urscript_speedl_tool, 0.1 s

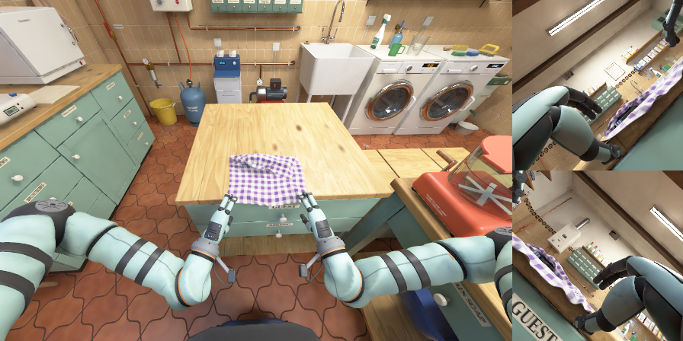R 142 446 266, -19 55 81, -13 -84 53, 52, tips 12 8 105, 18 72 106, 3 72 106. L -66 444 256, 24 55 80, -16 83 -53, 51, tips 13 -7 105, 18 -71 105, 3 -71 105. Base. Head -3 34. Camera 1284, 1 73 68, 100 -1 0

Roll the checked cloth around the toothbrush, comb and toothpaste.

speedl(in_tool([0.000, 0.000, 0.000, 0.00, 0.00, 0.00]), a=5) # right
rq_move(92) # right
set_thumb([0.000, 0.000, 0.000]) # right
set_index([0.000, 0.000, 0.000]) # right
set_middle([0.000, 0.000, 0.000]) # right
speedl(in_tool([-0.004, 0.004, 0.001, 0.00, 0.00, 0.00]), a=5) # left
rq_move(93) # left
set_thumb([0.000, 0.000, 0.000]) # left
set_index([0.000, 0.000, 0.000]) # left
set_middle([0.000, 0.000, 0.000]) # left
set_base([0.000, 0.000, 0.00])
set_head([0.00, 0.00])
